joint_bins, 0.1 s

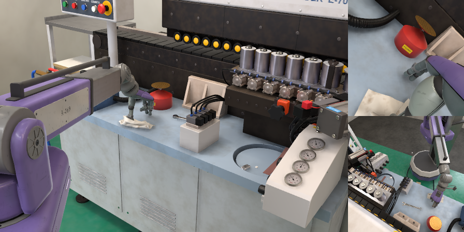R joints -73 81 237 -24 -49 40, 326 769 57, 1 1 -100, 73 69 2, 76, tips 15 2 122, 24 93 122, 6 93 123, -9 31 79, -18 32 70. Torso joints 491. Camera 297 -590 669, 11 90 -41, 99 -11 2

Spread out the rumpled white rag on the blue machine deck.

128 128 127 128 128 128 163 128 130 128 128 125 128 128 126 128 128 128 128 128 128 128 128
